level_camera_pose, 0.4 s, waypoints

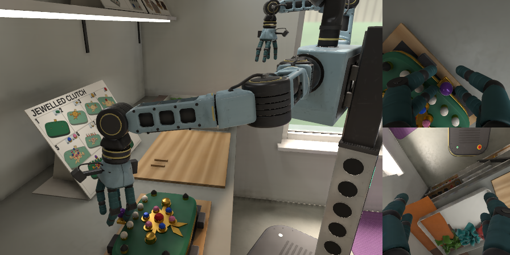R 362 149 1308, 0 100 0, -62 0 -78, 112, tips 19 -66 131, 19 66 131, -19 66 131, -19 -66 131. L -176 403 498, -11 99 -8, -60 0 80, 28, tips 19 22 131, 19 -22 131, -19 -22 131, -19 22 131. Base. Camera 476, 0 36 93, 100 0 0
R591537577500600500438500422112t500500500i500500500m500500500r500500500 L456601374489599492440500580028t500500500i500500500m500500500r500500500 B500500500

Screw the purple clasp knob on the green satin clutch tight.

L457601374492599489424501564028
